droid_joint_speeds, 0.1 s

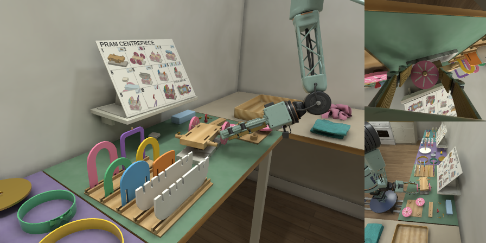R joints 31 62 138 132 76 10, 709 -129 69, 82 34 -46, -15 90 41, 94. Torso joints 192. Base. Camera 302 731 462, 57 -75 -34, -80 -61 0

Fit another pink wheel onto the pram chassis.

[-0.03, -0.01, -0.03, 0.02, -0.01, 0.04, 0.51, 0.000, 0.000, 0.000, 0.00]
